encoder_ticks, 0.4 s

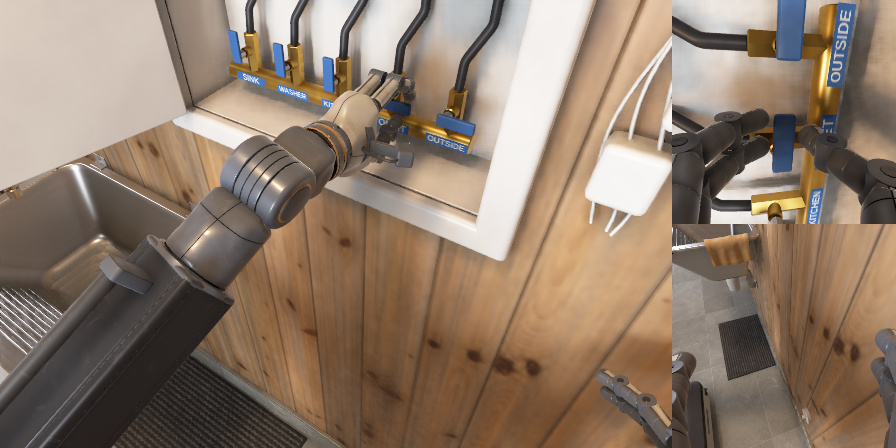R joints 30 106 207 61 -106 6, 647 -274 1085, 29 80 -53, 95 -32 4, 126, tips 0 -75 146, 12 74 147, -12 74 147. L joints -13 117 194 -19 -39 17, 827 46 1271, 98 -1 -19, -19 0 -98, 21, tips 0 19 145, 12 -19 146, -12 -18 146. Torso joints 535. Camera 354 -192 1588, 58 41 -70, 56 -83 -3
2385,3252,207,2739,840,2114,126,0,-75,146,12,74,147,-12,74,147,1904,3374,194,1833,1600,2246,21,0,19,145,12,-19,146,-12,-18,146,535

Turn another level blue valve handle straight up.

2385,3252,206,2740,839,2114,126,0,-75,146,12,74,147,-12,74,147,1905,3378,200,1834,1597,2373,0,0,1,138,12,-4,142,-12,-3,142,535
